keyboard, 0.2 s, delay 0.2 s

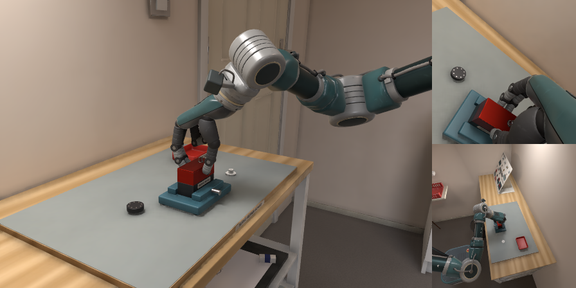R -32 239 628, 0 100 0, -86 0 51, 28, tips 15 25 124, 24 69 125, 6 69 125, -10 40 58, -22 41 53. Base. Camera 318, 1 30 95, 100 -2 0

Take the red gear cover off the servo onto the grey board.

> r5 x15 little 0 1 -2
